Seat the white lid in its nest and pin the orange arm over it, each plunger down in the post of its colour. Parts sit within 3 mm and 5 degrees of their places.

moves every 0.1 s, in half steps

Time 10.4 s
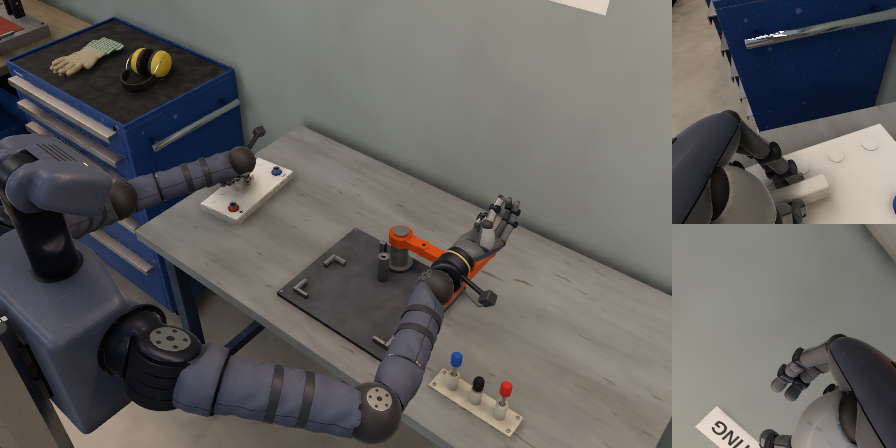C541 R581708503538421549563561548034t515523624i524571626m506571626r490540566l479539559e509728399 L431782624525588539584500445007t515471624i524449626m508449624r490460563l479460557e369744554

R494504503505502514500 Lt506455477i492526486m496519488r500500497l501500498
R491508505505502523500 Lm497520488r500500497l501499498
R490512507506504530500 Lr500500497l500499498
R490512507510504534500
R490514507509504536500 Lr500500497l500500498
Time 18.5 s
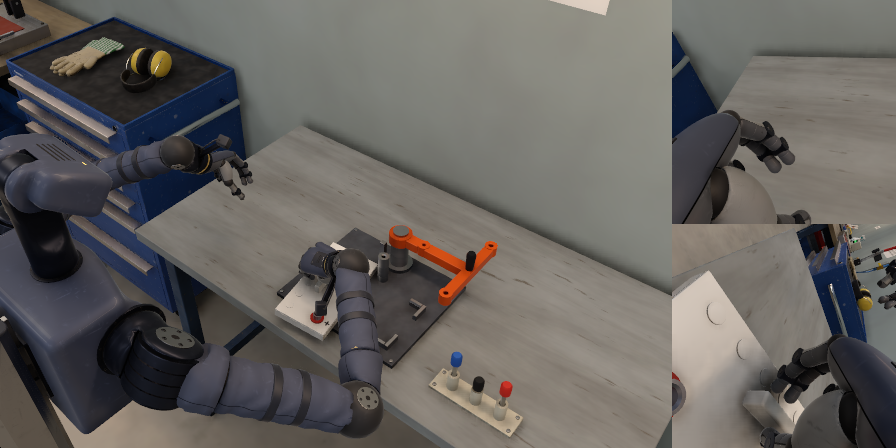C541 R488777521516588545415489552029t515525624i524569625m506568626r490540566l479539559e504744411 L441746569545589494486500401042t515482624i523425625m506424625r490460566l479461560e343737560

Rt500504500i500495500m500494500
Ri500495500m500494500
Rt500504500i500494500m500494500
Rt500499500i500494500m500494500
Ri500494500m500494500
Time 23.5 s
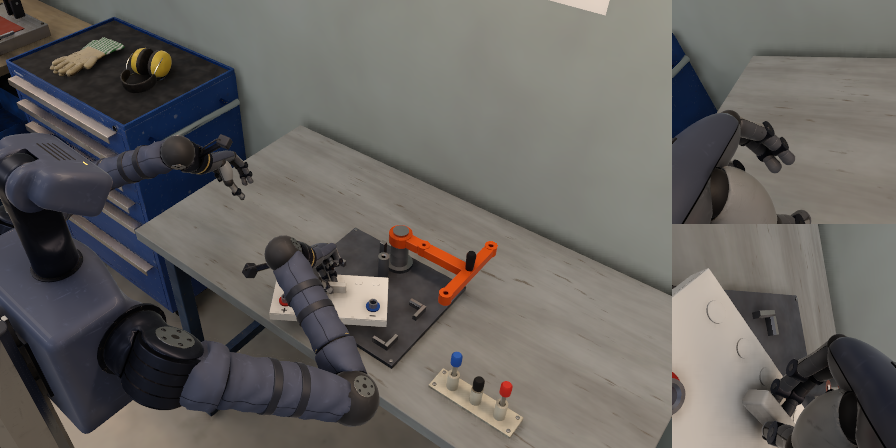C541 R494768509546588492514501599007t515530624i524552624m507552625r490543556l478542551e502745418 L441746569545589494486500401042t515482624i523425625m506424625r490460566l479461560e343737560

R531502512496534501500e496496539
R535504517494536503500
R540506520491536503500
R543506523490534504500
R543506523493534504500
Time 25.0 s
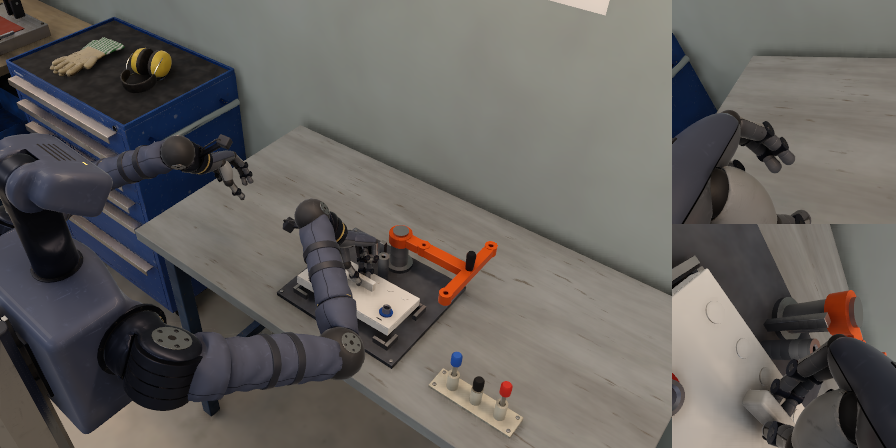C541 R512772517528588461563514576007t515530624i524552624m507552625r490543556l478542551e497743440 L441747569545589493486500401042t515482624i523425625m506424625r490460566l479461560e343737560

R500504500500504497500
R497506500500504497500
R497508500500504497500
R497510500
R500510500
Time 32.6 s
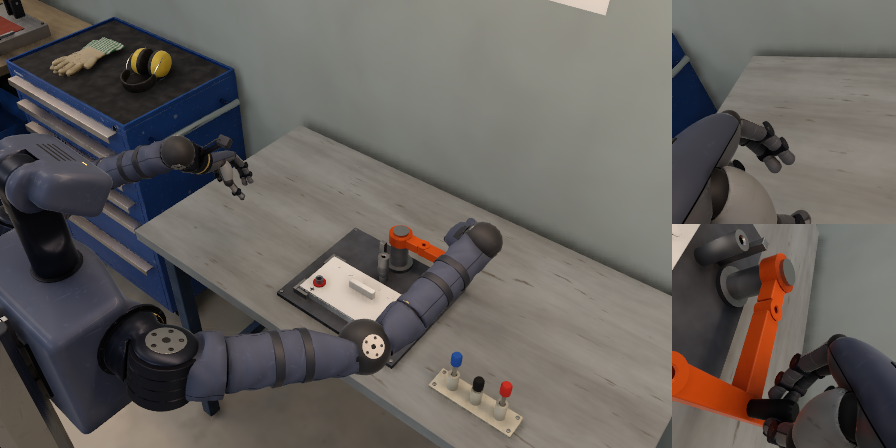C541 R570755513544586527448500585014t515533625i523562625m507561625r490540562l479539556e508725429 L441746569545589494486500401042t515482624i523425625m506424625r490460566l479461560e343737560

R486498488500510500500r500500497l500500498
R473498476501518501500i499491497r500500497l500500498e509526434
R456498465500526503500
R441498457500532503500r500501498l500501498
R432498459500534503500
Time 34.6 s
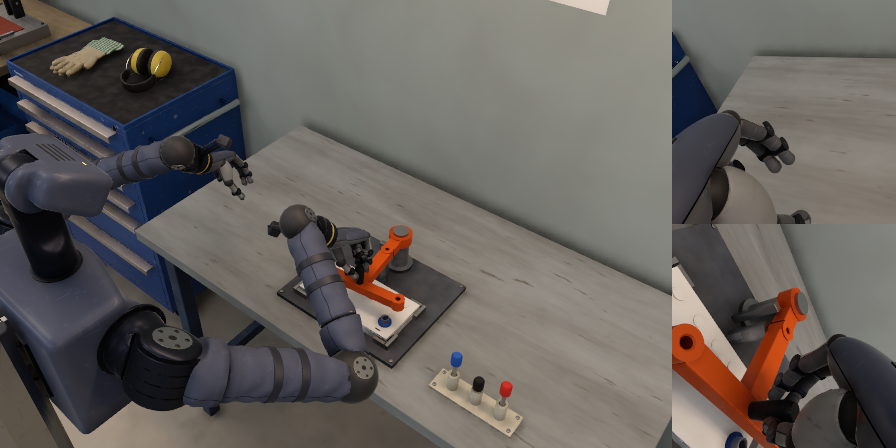C541 R507755506537590475558499582013t516533624i523561626m506561625r490543556l478542551e502742428 L441746569545589494486500401042t515482624i523425625m506424625r490460566l479461560e343736560

R474498525499514501500
R482500519500510500500
R490498512t498517495i499491497
hold
hold
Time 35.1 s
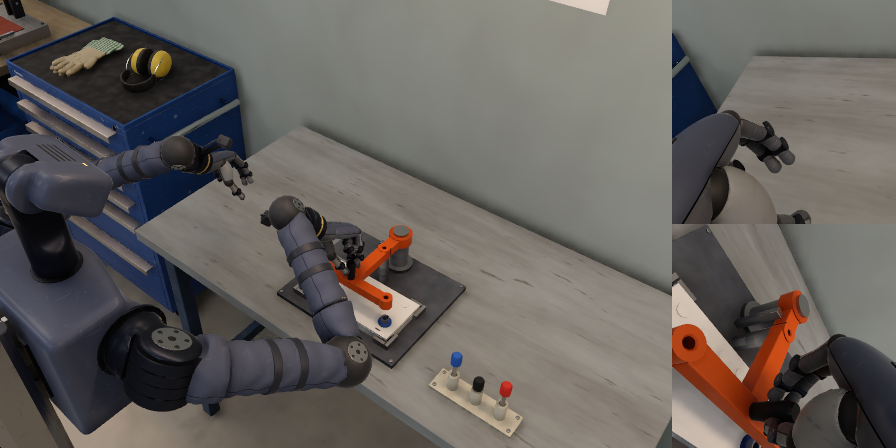C541 R503755509534590472564499577012t515533625i524559625m505562625r490543556l478542551e500741435 L441746569545589494486500401042t515482624i523425625m506424625r490460566l479461560e343737560

hold
Rt500513496i499495498m500493497
R498494504t500505499i500499500m500497499
R498482504t500499500i500501500m500501500
R498468504t500498500i500503500m500502500
R498452504t500497500i500504500m500503500
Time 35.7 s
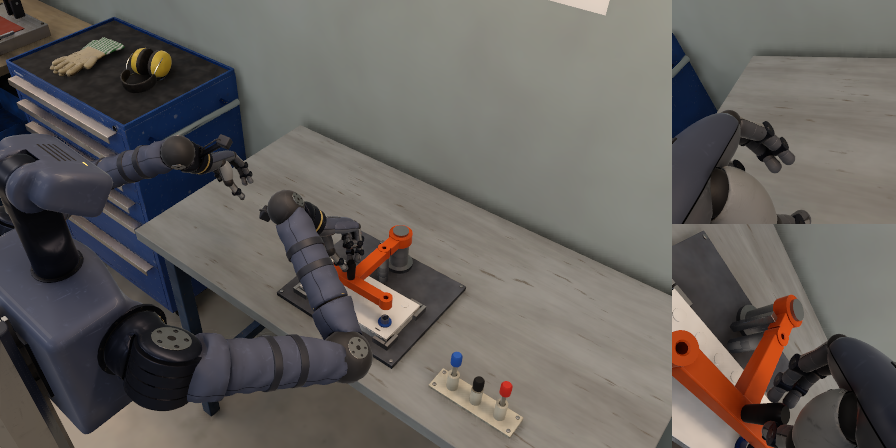C541 R503751510534590473564499577017t515530625i524561625m505564626r490543556l478542551e500740436 L441746569545589494486500401042t515482624i523425625m506424625r490460566l479461560e343737560

R503446497t500497499i500505500m500504499e512458510
R525454474t500493499i500508500m500506499r500498504l500498503e525458480
R548468449497498500500m501504500l501497505
R565488432497494500500t500497500r500498507l501498506
R572504425499494499500r500500504
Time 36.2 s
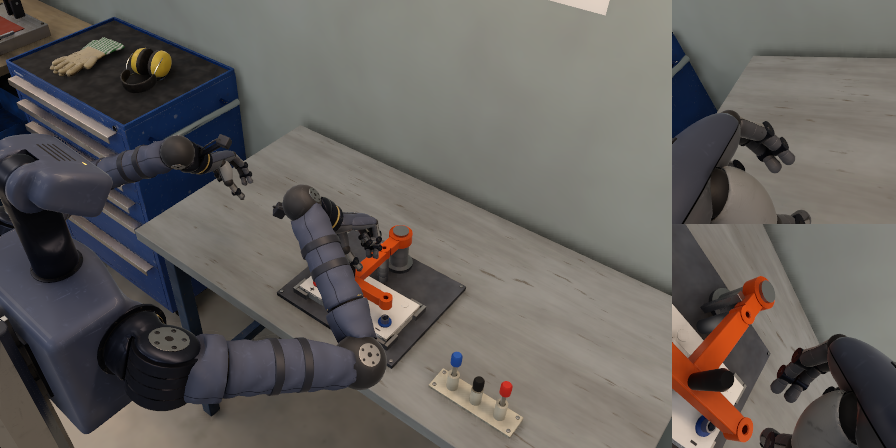C541 R514743499535589472562500579031t515524624i524569625m506570625r490541562l479539556e506733428 L441746569545589493486500401042t515482624i523425625m506424625r490460566l479461560e343737560

R575512422499494499500r500500504l500500504
R573512423499494499500l500500502
R573512423499494499500r500500502l500500502
R573514423499494499500e501484390
R575512422500494500500r500499501
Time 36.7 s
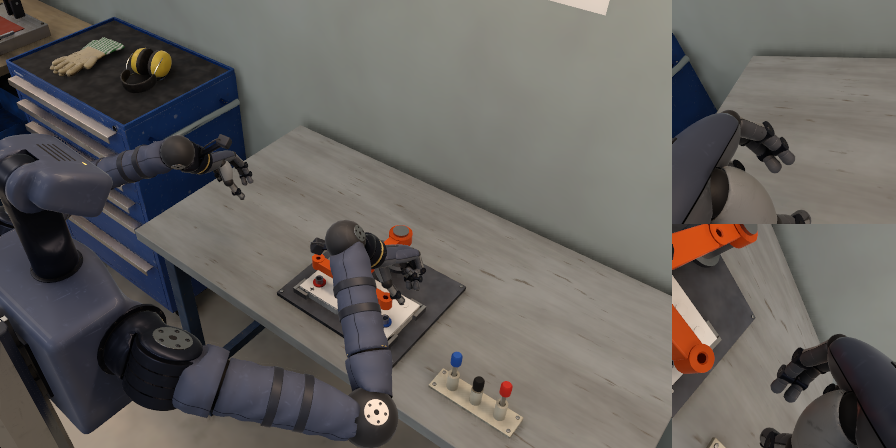C541 R534746478538589473557500582031t515524624i524570625m506570625r490541565l478539559e508732399 L441746569545589493486500401042t515482624i523425625m506424625r490460566l479461560e343737560

R575512422500494500500r500499501
R575512422500494497500
R573514423500494497500
R573514423499496499500
R572514425499496499500
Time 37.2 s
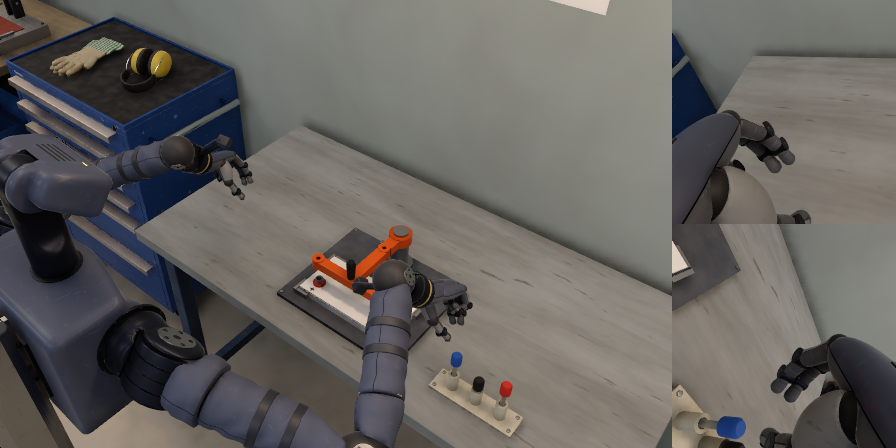C541 R554750458540588475553500585031t515524624i524570625m506570625r490540566l478539560e504725375 L441746569545589493486500401042t515482624i523425625m506424625r490460566l479461560e343737560

R566526430499496499500
R556544440499496499500
R537562460
R521572478501498499500
R510574490
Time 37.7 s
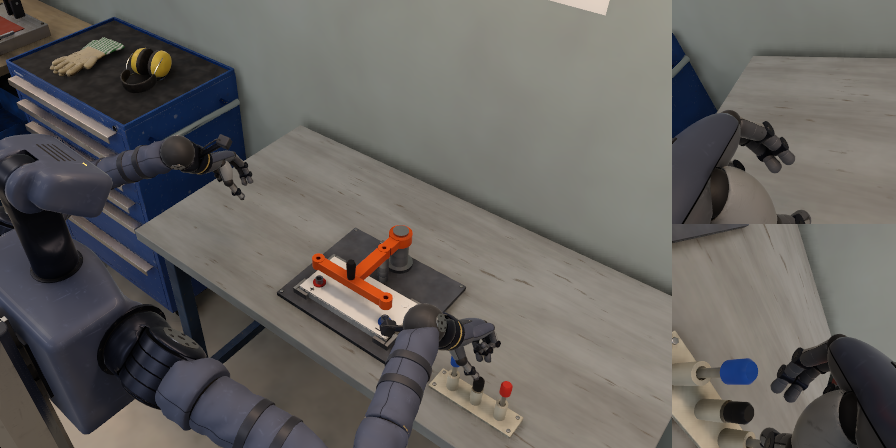C541 R565764446542588476551500586031t515524624i524570625m506570625r490540566l478539560e500720365 L441746569545589494486500401042t515482624i523425625m506424625r490460566l479461560e343737560

R507568493
R503556497
R499538499
R497520500
hold
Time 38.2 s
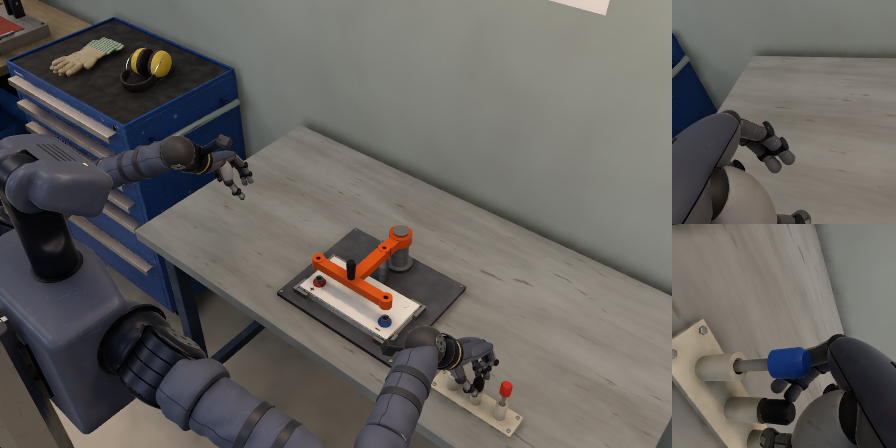C541 R565775446542588476551500586031t515524624i524570625m506570625r490540566l478539560e499723365 L441746569545589494486500401042t515482624i523425625m506424625r490460566l479461560e343737560

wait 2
Rt500505500i500496500m500495500
hold
Rt500505500i500496500m500494500
Rt500504500i500496500m500494500
Rt500504500i500496500m500494500
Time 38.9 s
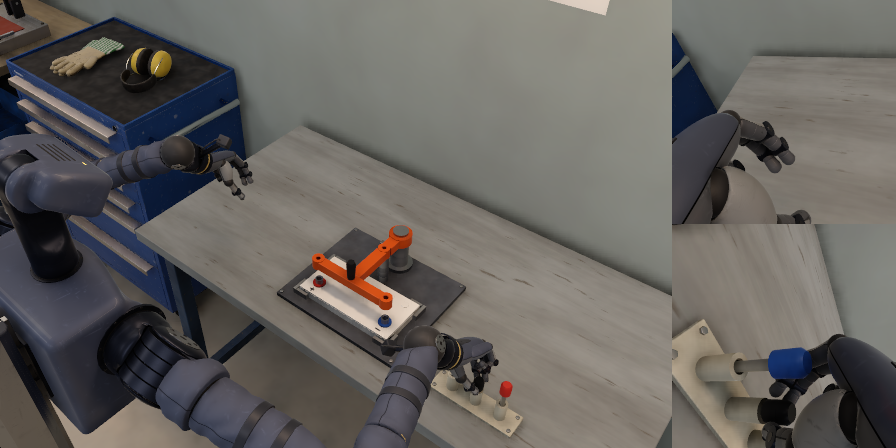C541 R565775446542588476551500586020t515529624i524565625m506563626r490540566l478539560e499723365 L441746569545589494486500401042t515482624i523425625m506424625r490460566l479461560e343737560

Rt500499500i500496500m500499499
Ri500496500m500500499
Ri500496500
Rt500503500i499500500
Rt501511498i499498499m500496499r500500499l501500499
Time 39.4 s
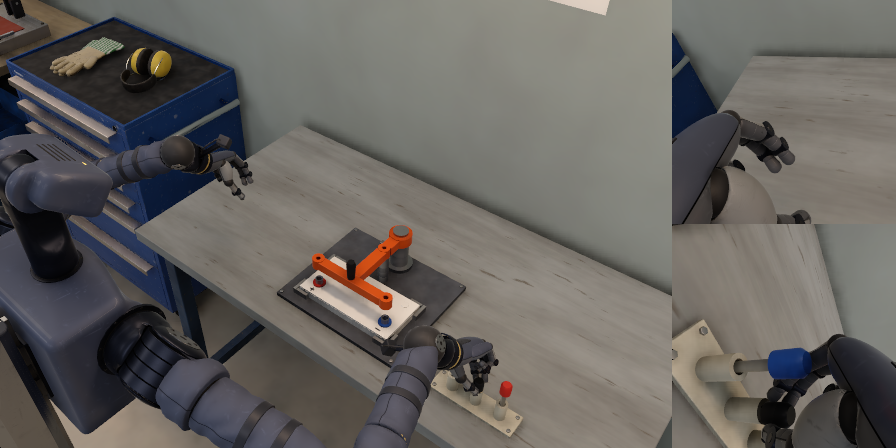C541 R565775446542588476551500586019t515528625i524560626m506562625r490540566l478539560e499723365 L441746569545589494486500401042t515482624i523425625m506424625r490460566l479461560e343737560

Rt502516496i499495498m499494498r500500497l501500497
Rt501512496
Rt501513496i499493498m500493497r500500497l501500497
Rt501514495i498492497m500492496r500500497l500500498
R500486500t501515495m500491496l500500498
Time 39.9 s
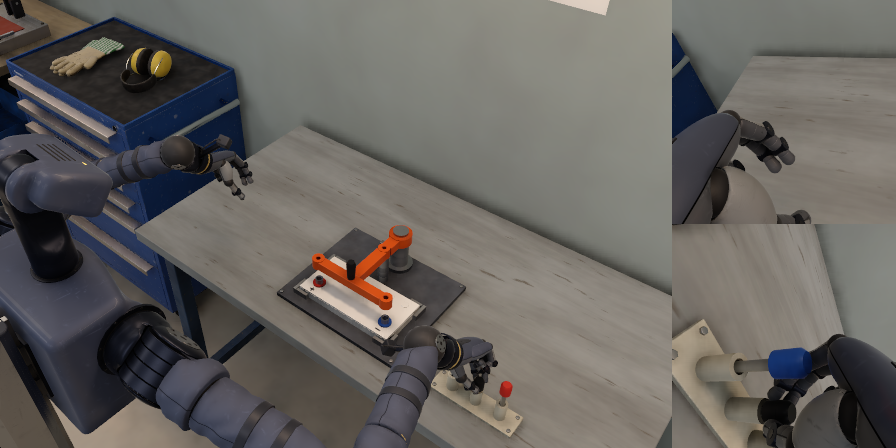C541 R565775446542588476551500586015t515531624i524560625m506562625r490540562l479540556e499723365 L441746569545589494486500401042t515482624i523425625m506424625r490460566l479461560e343737560

R500462500r500500497l500500498
R500436500t501516495l500501498
R500420500r500501497l500501498
R497414508499498501500t501517495l500501498
R489414524499494501500l500501498
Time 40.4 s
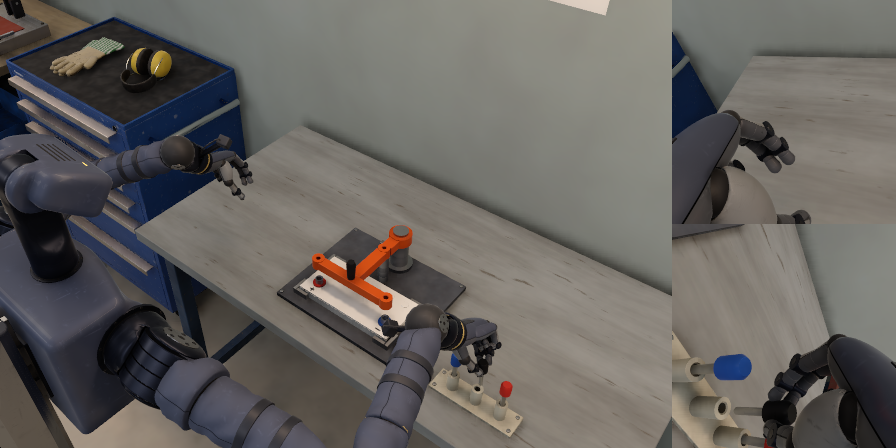C541 R565758446542588476550500586015t515531624i523560625m506561625r490541558l479541553e500720365 L441746569545589494486500401042t515482624i523425625m506424625r490460566l479461560e343737560

R476432547501490501500t501518494i499492497r500501499e516504529
R465456571501486501500m500491496l500501499
R457474589500482503500r499501499
R454484595500482503500t502519494i498492497m499490496r499501499
R454486595501482501500
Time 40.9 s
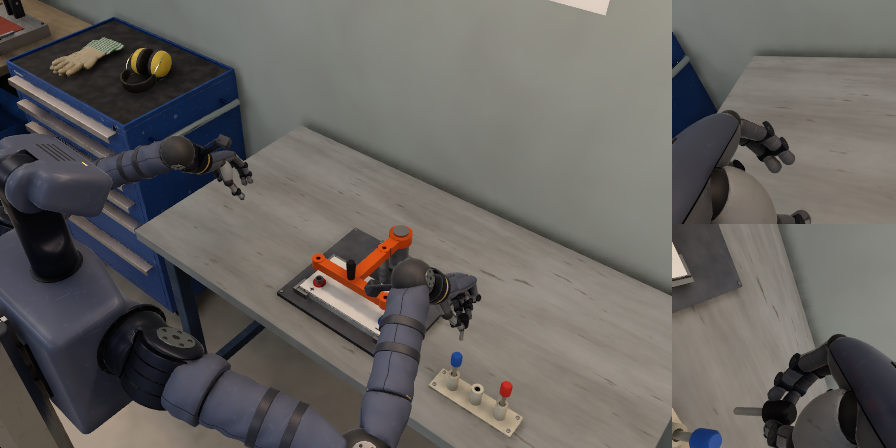C541 R556747465543589482538500592014t514531624i524560625m506561625r490542556l478542551e505725378 L441746569545589494486500401042t515482624i523425625m506424625r490460566l479461560e343737560

R454486595501482501500t502520493i498491497r500501499
R454486595501482501500
R453488596500482503500m500490496
R451486595500482503500t502521493i499490497
R453486593501482501500
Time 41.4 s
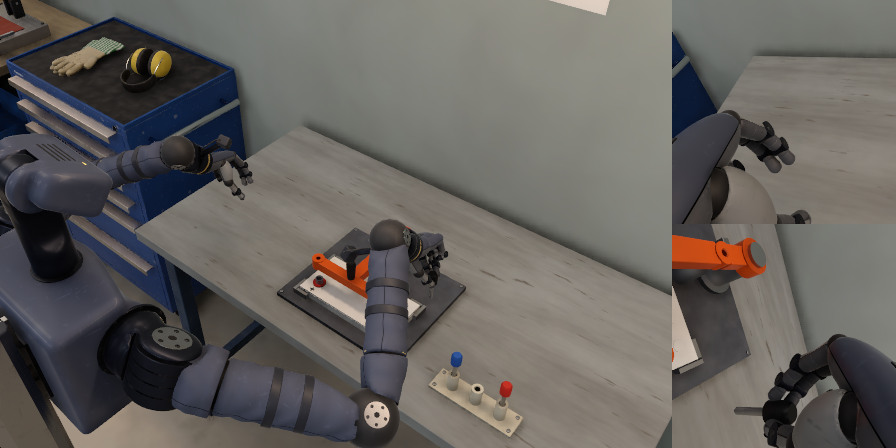C541 R543744491543589489522501597014t515532624i523560625m506561625r490543556l478542551e509730400 L441746569545589494486500401042t515482624i523425625m506424625r490460566l479461560e343737560

R454486595501480501500
R454486595501480501500t502520493m500489495
R454488592501482501500
R454490592501484501500
R456496588501486501500e489490573
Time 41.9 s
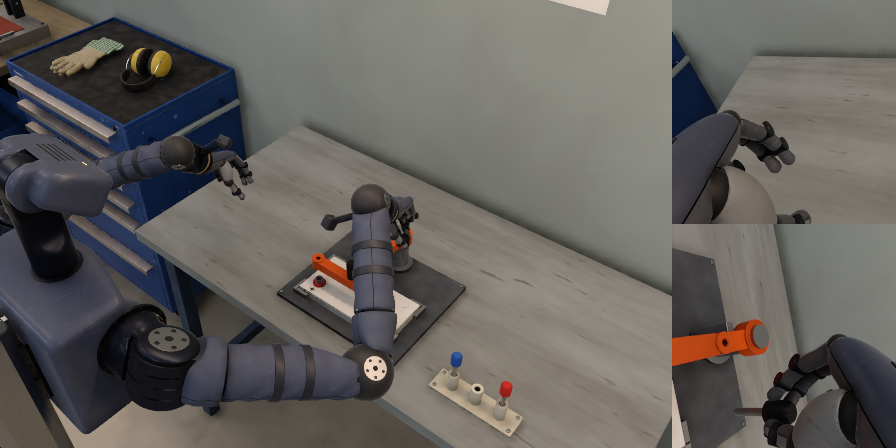C541 R533741514543590496507501600014t515532624i524560625m506561625r490543556l478542551e508730422 L441746569545589494486500401042t515482624i523425625m506424625r490460566l479461560e343737560

R460506581501488501500
R469512564501490501500
R479512545
R488508525501498499500
hold
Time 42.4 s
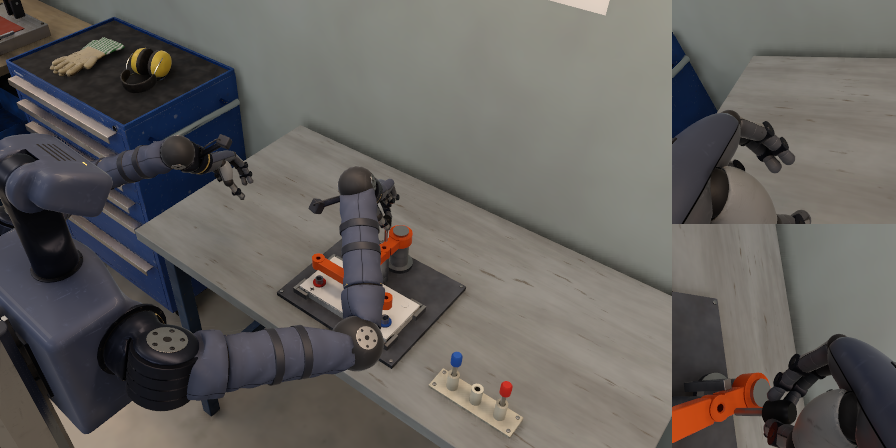C541 R524743532543591500499500600014t515532624i524560625m506561625r490543556l478542551e505729435 L441746569545589494486500401042t515482624i523425625m506424625r490460566l479461560e343737560

hold
hold
R500510497503500503500
R499520496
R499526496503500503500
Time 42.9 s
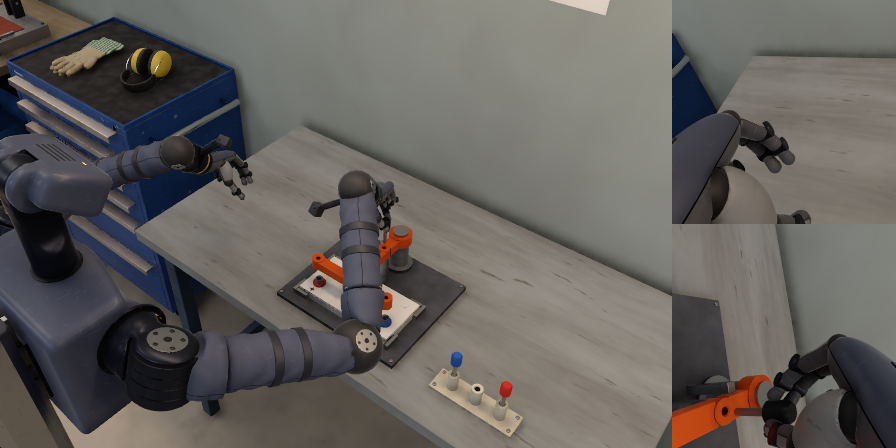C541 R524745531542591501499499600014t515532624i524560625m506561625r490543556l478542551e504731434 L441746569545589494486500401042t515482624i523425625m506424625r490460566l479461560e343737560

R500526497
R500528500500500500500
R500530500
R500532500
R500532500
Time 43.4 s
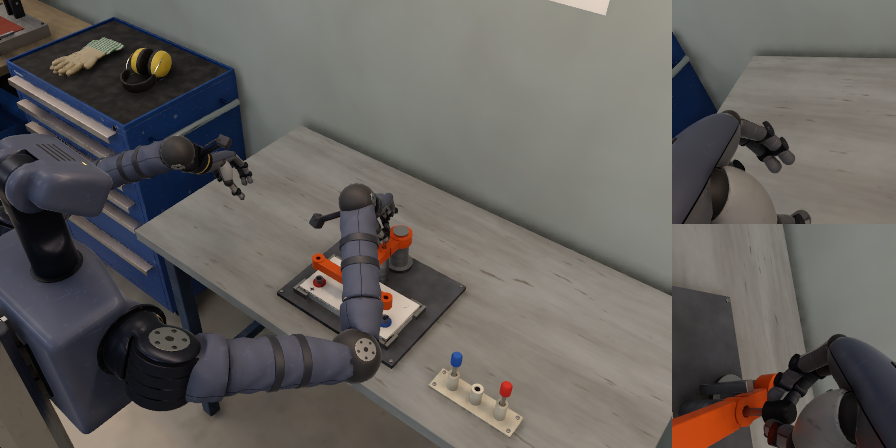C541 R524753531541591502499499600014t515532624i524560625m506561625r490543556l478542551e504735432 L441746569545589494486500401042t515482624i523425625m506424625r490460566l479461560e343737560

R499530499
R499528499
R500522500
R500520500
hold
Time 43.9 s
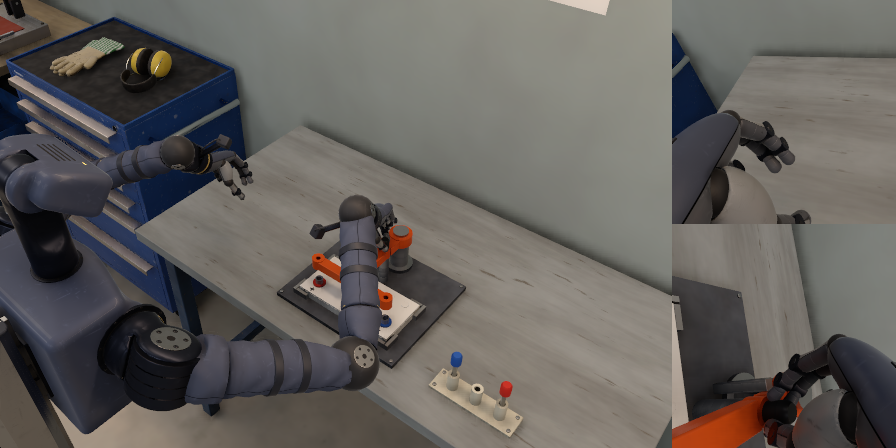C541 R524759531541591502499498600014t514532624i524560625m506561625r490543556l478542551e503738431 L441746569545589494486500401042t515482624i523425625m506424625r490460566l479461560e343737560

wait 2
Rt502515495i498493497m500491496
R501500499t501505499i499498499m500497499
R501488499t500499500i500501500m500501500
R501474499t500498500i500502500m500502500
R500454500t500497500i500503500m500503500
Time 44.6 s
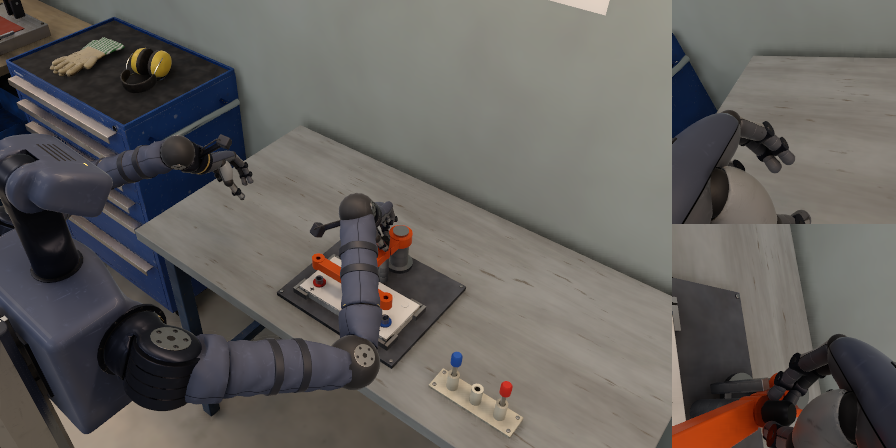C541 R524758531541591502499499600017t515530624i524561625m506563625r490543556l478542551e503737431 L441747569545589493486500401042t515482624i523425625m506424625r490460566l479461560e343737560

R500446494t500497500i500504500m500504500
R511450471500506500500t500495500i500507500m500506500r500500503l501498503
R525466441499514499500r500499503l500499503
R534482419499520499500r500498507l501498505
R537498408499522499500t501499500r500499503l500499503
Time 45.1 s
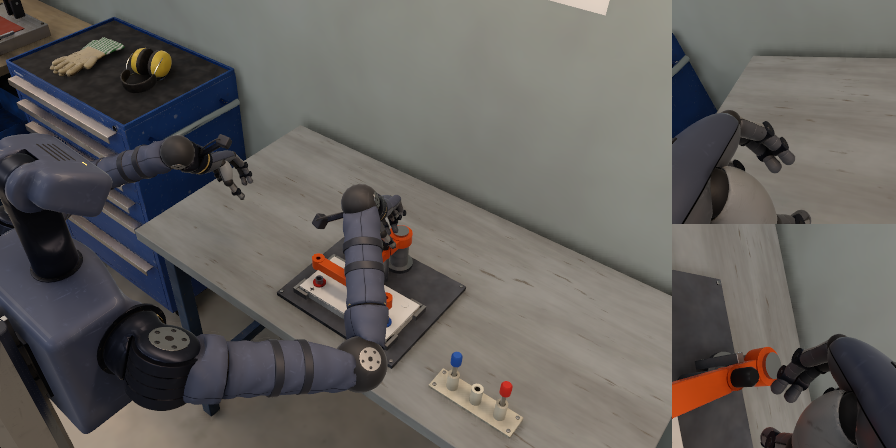C541 R528747520542591498507499600030t514524624i524569625m506570625r490541560l478540554e506733424 L441746569545589493486500401042t515482624i523425625m506424625r490460566l479461560e343737560

R539506404499522499500r500500502e513498420
R539508407499522499500r500500502l500500502e510494417
R539508407499522499500r500500503
R539506407497522500500r500500502
R540506405497524500500r500500502l500500502
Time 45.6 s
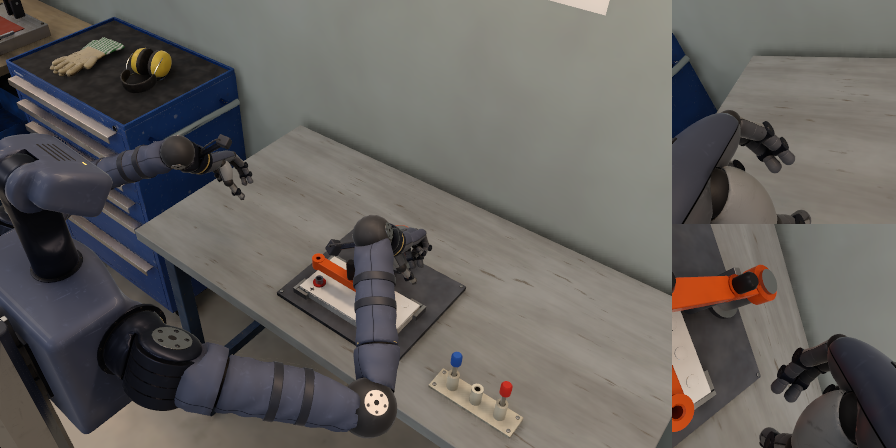C541 R538748495542590489527499596031t515524624i524569625m506570625r490541564l478540558e508733403 L441746569545589493486500401042t515482624i523425625m506424625r490460566l479461560e343737560

R540508405499524499500
R537506405499522499500l501500501
R537506405499522499500r500499501
R539506407499522499500
R539510409499522499500
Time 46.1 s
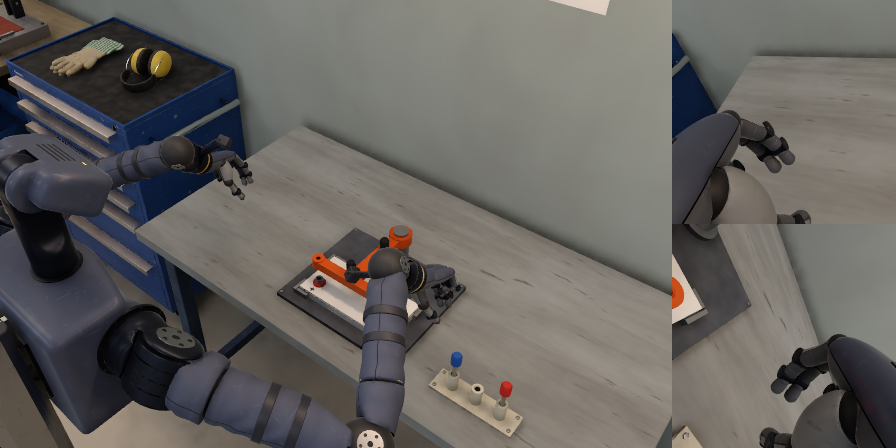C541 R549750469540589480547499588031t515524624i524569625m506570625r490540566l479540559e506728382 L441746569545589493486500401042t515482624i523425625m506424625r490460566l479461560e343737560

R532526420497518500500
R525542439499512499500
R516556461500506500500
R509560481
R504550493
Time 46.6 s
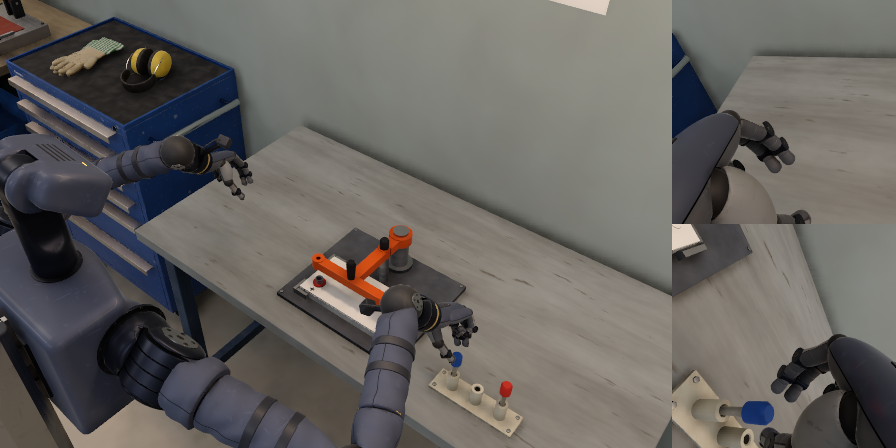C541 R555762455538589475555500584031t515524624i524569625m506570625r490540566l479540559e501725370 L441746569545589494486500401042t515482624i523425625m506424625r490460566l479461560e343737560

R501536499
R497520500
hold
hold
hold
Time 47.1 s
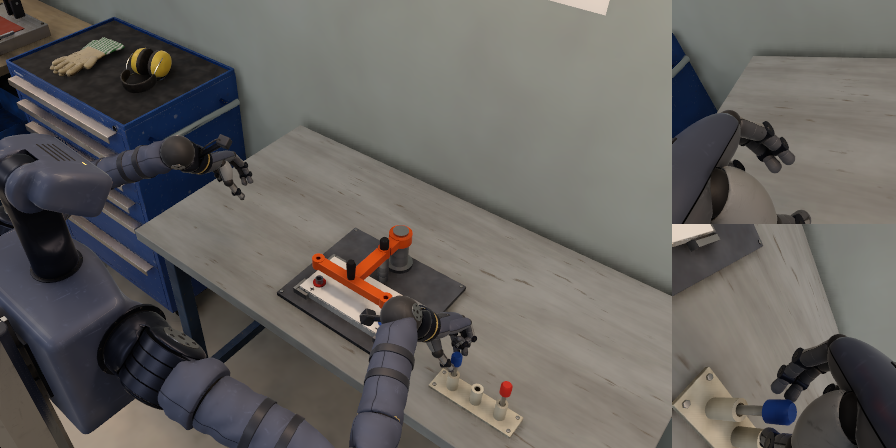C541 R555767455538589475555500584031t515524624i524569625m506570625r490540566l479540559e501726369 L441746569545589494486500401042t515482624i523425625m506424625r490460566l479461560e343737560

Rt500504500i500497500m500496500
Rt500505500m500495500
Ri500497500m500495500
Rt500504500i500497500m500495500
Rt500504500i500497500m500495500
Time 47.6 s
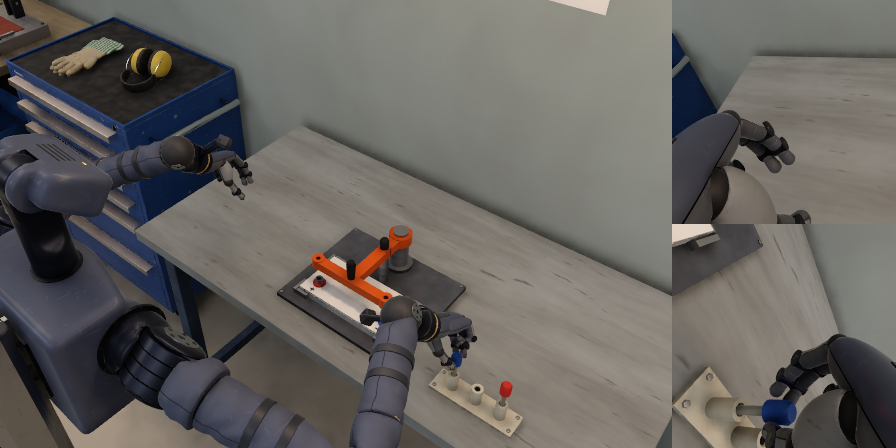C541 R555767455538589475555500584020t515529624i524565625m506563625r490540566l479540559e501726369 L441746569545589494486500401042t515482624i523425625m506424625r490460566l479461560e343737560

Ri500497500m500495500
Rt500499500i500497501m500500499
Ri500497501m500501500
Ri500495500
Ri500493500
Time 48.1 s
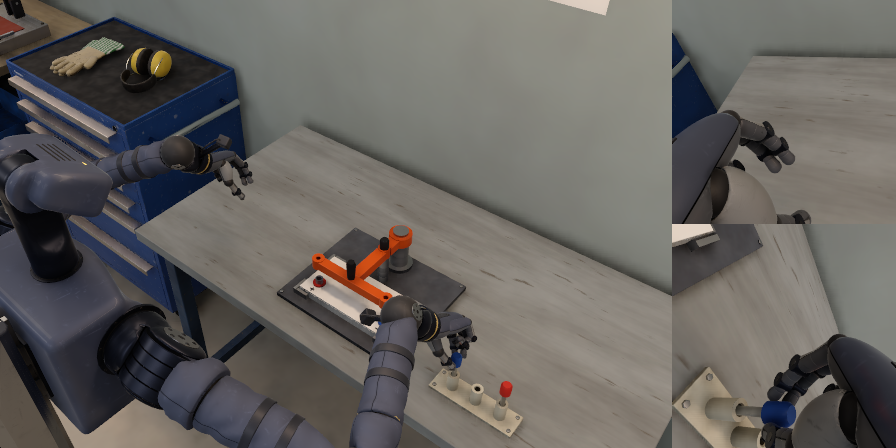C541 R555766455538589475555500584019t515528625i524560626m506563626r490540566l479540559e501726369 L441746569545589494486500401042t515482624i523425625m506424625r490460566l479461560e343737560

Rt500506499i500497499m500498499
R500500500t501513497i499496498m500495498r500501498l500500498
Rt502519495i498494497m500492497r500500497
Rt502517495i498491497r500500497l500500497
Ri498490497m499492497r500500497
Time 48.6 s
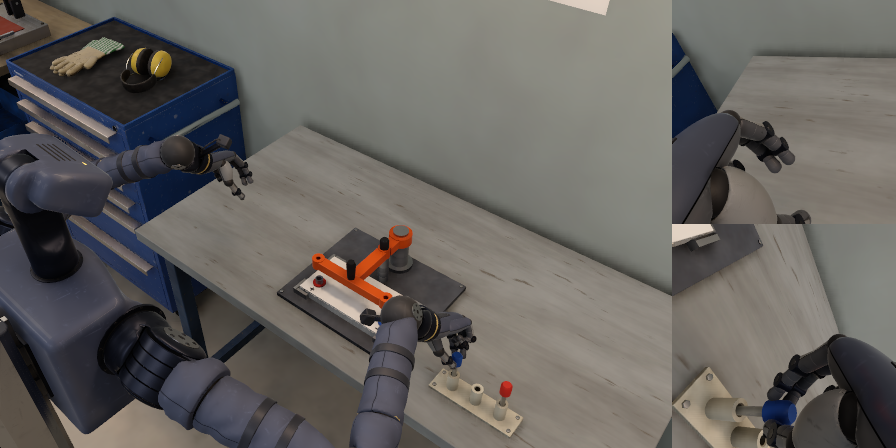C541 R555767455538589475555500584015t515531624i524560626m507562625r490540563l479540557e501726369 L441746569545589494486500401042t515482624i523425625m506424625r490460566l479461560e343737560

Rr500500497l501501498
R500496500r500500497l501501498
R500474500m500493497r500500497l500501498
R500448500
R499426501r500501497l500500498
